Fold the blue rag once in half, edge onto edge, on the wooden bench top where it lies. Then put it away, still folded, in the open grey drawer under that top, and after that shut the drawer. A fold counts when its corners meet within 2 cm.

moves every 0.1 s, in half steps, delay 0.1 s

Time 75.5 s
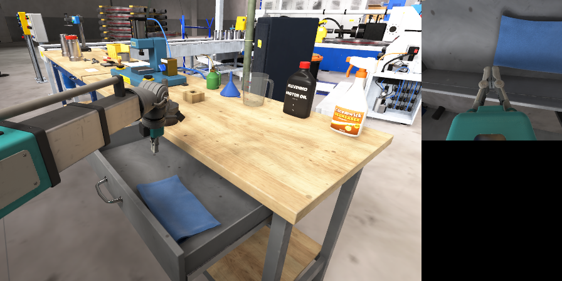C527 R454596428492599515562516423000e451548395

R414504581481500490500
R432500564484500492500
R452500545489498494500
R474500523495498497500
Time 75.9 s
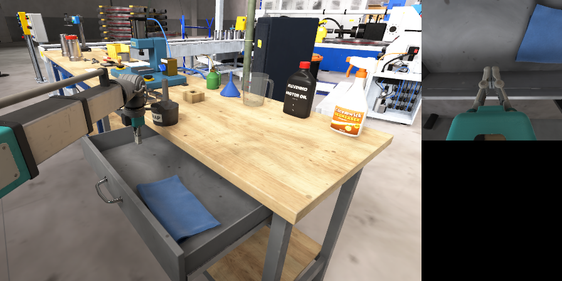C527 R438597444500600501563501423000e434548418

hold
R500498500
hold
hold
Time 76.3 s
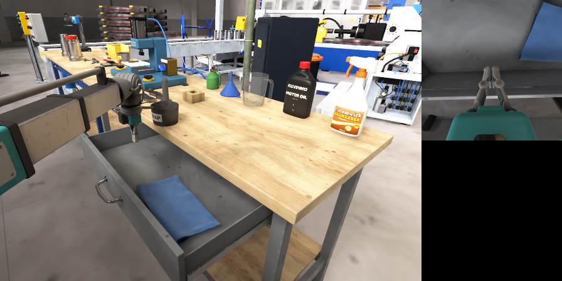C527 R436597446500600500564500423000e430548422

hold
R506500489500518500500
R512500477500538500500
R516500465500552500500
R518500462500562500500
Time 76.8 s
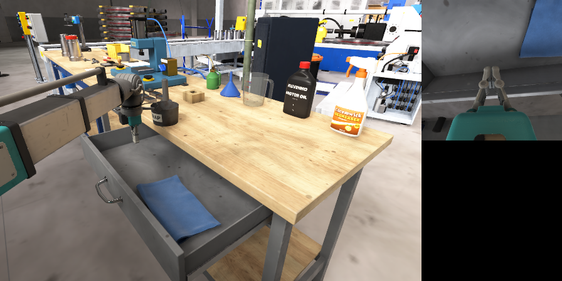C527 R437597444500600500553500415000e431548420

R518500457500568500500
R520500458500568500500
R520500458500568500500
R520500458500568500500
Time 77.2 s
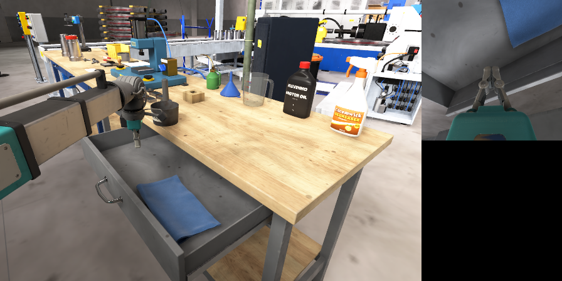C527 R441597435500600500507500400000e435548411

R518500457500568500500
R520500458500570500500
R520500458500570500500
R519500460500566500500
